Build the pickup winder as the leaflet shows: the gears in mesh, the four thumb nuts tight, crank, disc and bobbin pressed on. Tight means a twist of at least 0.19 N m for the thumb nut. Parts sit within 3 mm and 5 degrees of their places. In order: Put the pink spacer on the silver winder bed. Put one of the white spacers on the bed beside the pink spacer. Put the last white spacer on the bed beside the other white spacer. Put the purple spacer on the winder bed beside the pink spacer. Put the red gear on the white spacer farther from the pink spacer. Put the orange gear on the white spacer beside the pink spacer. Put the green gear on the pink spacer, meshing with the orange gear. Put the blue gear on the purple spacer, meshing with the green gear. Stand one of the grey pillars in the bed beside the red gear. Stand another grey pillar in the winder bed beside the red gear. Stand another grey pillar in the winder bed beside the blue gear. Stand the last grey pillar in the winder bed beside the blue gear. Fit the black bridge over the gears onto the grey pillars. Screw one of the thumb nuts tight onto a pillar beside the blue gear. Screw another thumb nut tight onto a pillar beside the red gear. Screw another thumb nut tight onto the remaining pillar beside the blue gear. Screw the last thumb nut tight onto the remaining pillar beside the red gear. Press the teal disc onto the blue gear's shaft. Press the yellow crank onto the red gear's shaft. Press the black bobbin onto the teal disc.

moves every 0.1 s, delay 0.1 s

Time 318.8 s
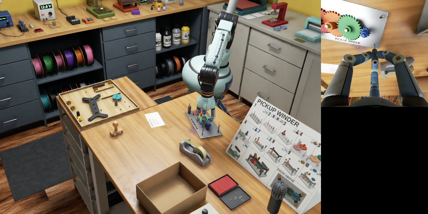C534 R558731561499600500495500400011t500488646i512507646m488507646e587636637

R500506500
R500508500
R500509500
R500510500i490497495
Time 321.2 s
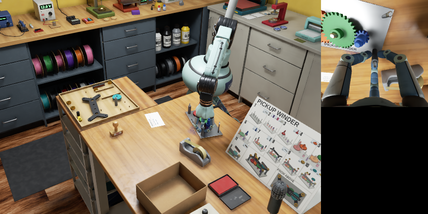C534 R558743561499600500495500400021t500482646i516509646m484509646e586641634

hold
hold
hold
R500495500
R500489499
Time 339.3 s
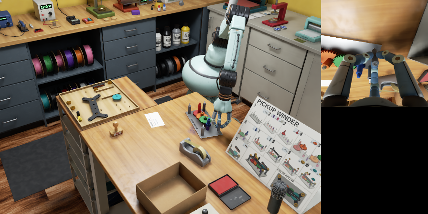C534 R579741567494599491495491401010t500488646i511506646m487508645e601628641

R500504501
R500502500
R499501500
R499501500m509495496
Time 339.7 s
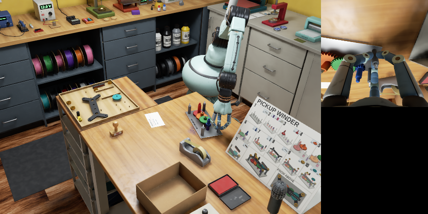C534 R579744567494599491495491401010t500489646i511507646m487508645e600629640

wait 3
Rt500502499i495498498m505497498
Rt500501500i499500500m500499500
Rt500498500i502501500m498501500
Rt500496500i503502500m496502500
Rt500492500i506504500m494503500
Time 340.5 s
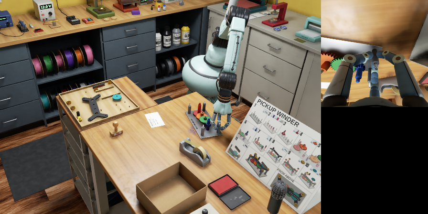C534 R579744567494599491495491401014t500487646i513507647m486509646e600629640

Rt500493500i507504499
Rt500495501i504502500m498501501
hold
hold
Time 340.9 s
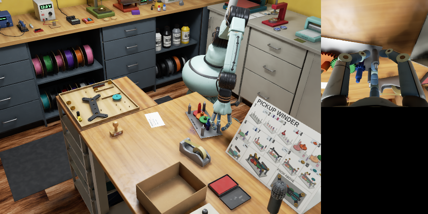C534 R579744567494599491495491401027t500479647i519511646m481511647e600629640

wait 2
R500495501
R500490501
R500483501
R500477500
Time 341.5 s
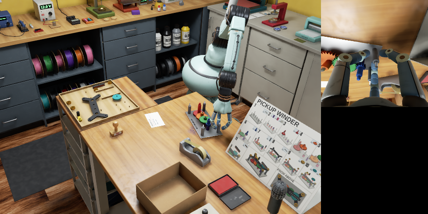C534 R579741568494599491495491401027t500479647i519511647m481511647e601627642

R500475500
R499476499
R499481499
R500486500
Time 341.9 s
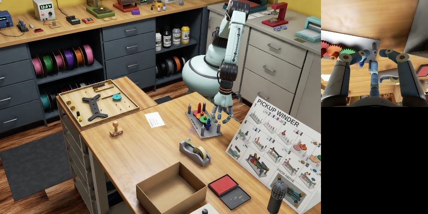C534 R579731568494599491495491401027t500479647i519511647m481511647e601624645

R500492500
hold
hold
hold
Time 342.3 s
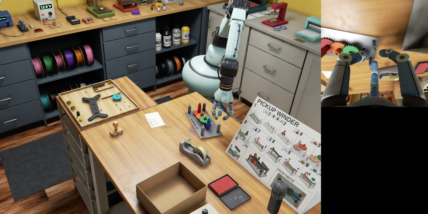C534 R579728568494599491495491401027t500479647i519511647m481511647e601622646

R500490500
R500481500500501500500t500497500i502502500m497501500
R498482503501507499500
R496490506502513498500t500495500i504503500m496502500
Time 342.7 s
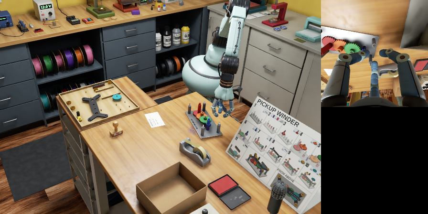C534 R579723568494599492493491401029t500478647i519511647m480511647e601621648

R495494507502515497500t500496500i504502500m497502500
R495495508502516497500t500495500i505502500m496503500
R494495509502516497500t500496500i504502500m496502500
R494495508502516497500t500495500i504502500m495503500
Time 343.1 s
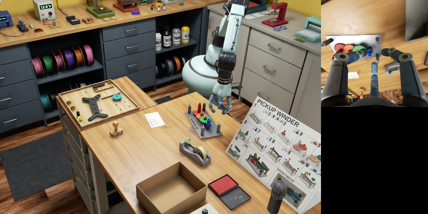C534 R577720571497600496470495405040t500472647i524514647m476514647e600619649

R495495508502516497500t500496500i504502500
R495496508502516497500t500495500i504503500m496503500
R496497507501516498500t500496500i504502500m496502500
R498499505501516500500t500495500i504503500m496502500
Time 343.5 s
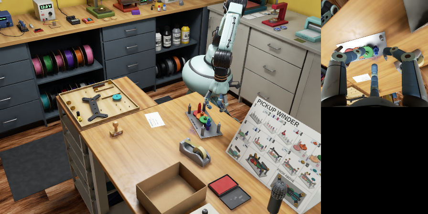C534 R574718575500600499446499416052t500466647i529517647m471517647e598618651

R500500504500516500500t500496500i504502500m496502500
R500500504500515500500t500496500i504502500m496503500
R499499505500515500500t500496500i504502500m496502500
R499500506500516500500t500495500i504502500m496503500
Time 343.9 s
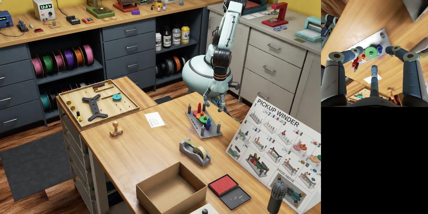C534 R574717577500600499428499431062t500461647i534519647m466520647e598617652

R500500505500516500500t500496500i504502500m496502500
R500500504500515500500t500496500i504502500m496502500
R500500503500511500500i503502500
R500500503500508500500
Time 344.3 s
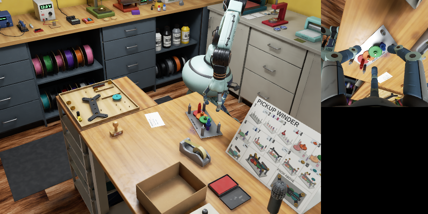C534 R574718579500600499415499447071t500456647i538521647m462522647e598616653

hold
hold
hold
B498501500
B494505500
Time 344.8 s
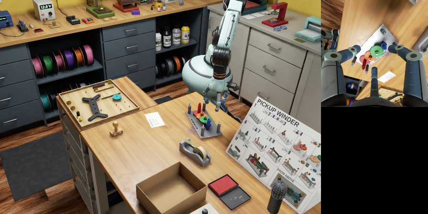C534 R574718579500600499413499451073t500455647i539522647m462522647e599615654

B488511500
B481518500
B475523499
B471528499
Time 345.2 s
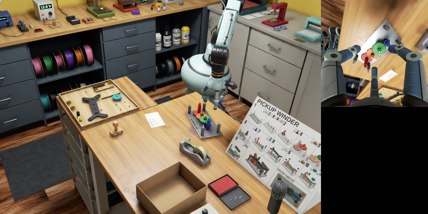C534 R571718587499600499413499451073t500455647i539522647m462522647e595615663

B467531499
B464533499
B461535499
R499500500 B460536500
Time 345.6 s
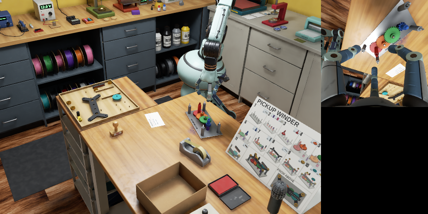C534 R565718603499600499413499451073t500455647i539522647m462522647e590615677

B461536500
B464534499
B467531499
B470528499
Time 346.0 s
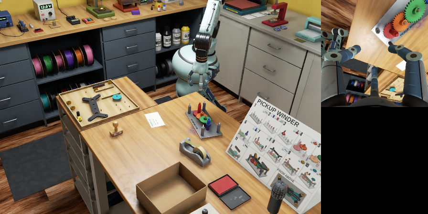C534 R556717627500600499413499451073t500455647i539522647m461522647e580615704

B474524499
B480518500
B485513500
B492507500
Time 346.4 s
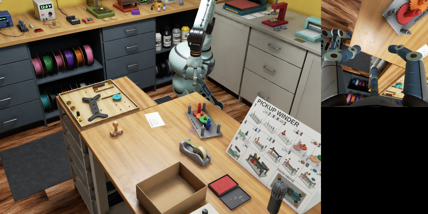C534 R551717641500600498413499451073t500455647i539522647m461522647e576615716

B496502500
B494499500
B486497500
B477496500
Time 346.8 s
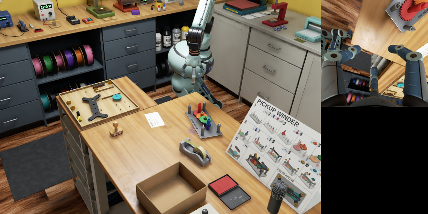C534 R550718642499600499413499451073t500455647i539522647m461522647e575615717

B469495500
B462495500
B455493500
B449492500
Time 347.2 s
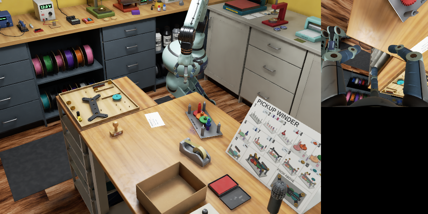C534 R538718646499600499413499451073t500455647i539522647m461522647e563615721

B444491500
B440490500
B435489500
B432489500
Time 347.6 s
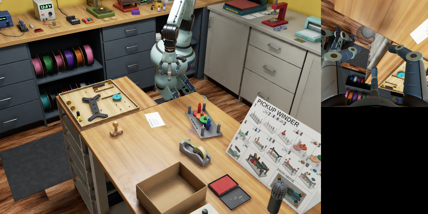C534 R515718654499600499413499451073t500455647i539522647m461522647e540615728

B432489500
B430489500
B429488500
B430488500
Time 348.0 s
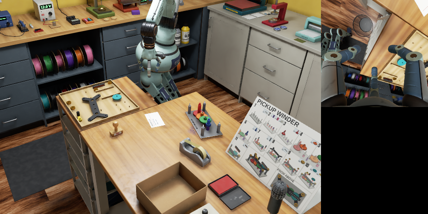C534 R486718664499600499413499451073t500455647i539522647m461522647e511615738

B433489500
B436490500
B440490500
B444491500
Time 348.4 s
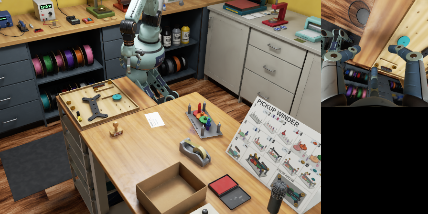C534 R458718674500600499413499451073t500455647i539522647m461522647e483615748

B450492501
B456493501
B462493500
B469495500
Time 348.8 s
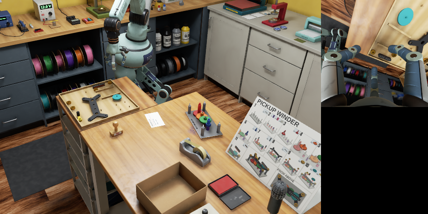C534 R436717681500600499413499451073t500455647i539522647m461522647e462615755

B477496500
B485498500
B493499500
B498497500
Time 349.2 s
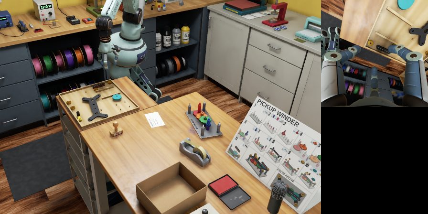C534 R426717684500600499413499451073t500455647i539522647m461522647e451615758

B497493500
B494487500
B490481500
B487476500
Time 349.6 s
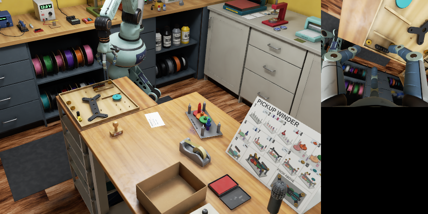C534 R424717682499600499413499451073t500455647i539522647m461522647e449615756

B484471500
B483468499
B482466499
B481465500
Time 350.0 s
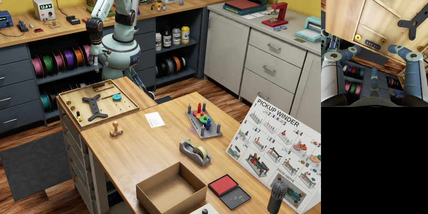C534 R410718674500600499413499451073t500455647i539522647m461522647e434615746

B482465500
B482465500
B483467500
B484470500
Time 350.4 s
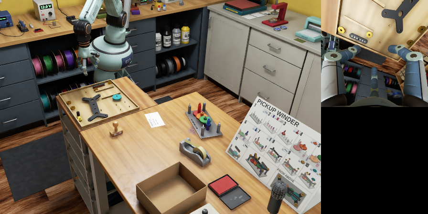C534 R398717665500600499413499451073t500455647i539522647m461522647e423615739

B486474500
B489478500
B492484500
B494490500
